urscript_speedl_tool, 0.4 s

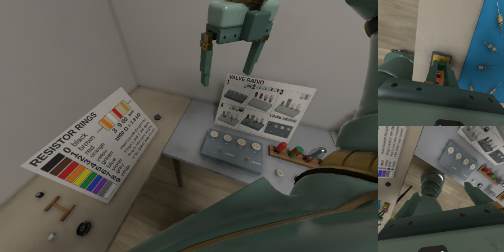R 90 148 281, 0 100 0, 91 0 41, 110. L -488 567 -367, -4 99 -11, -94 0 35, 17. Base. Camera 610, 0 77 64, 100 0 0

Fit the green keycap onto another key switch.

speedl(in_tool([0.000, 0.000, 0.000, 0.00, 0.00, 0.00]), a=5) # right
rq_move(0) # right
speedl(in_tool([0.000, -0.002, 0.007, 0.00, 0.00, 0.00]), a=5) # left
rq_move(225) # left
set_base([0.000, 0.000, 0.000])
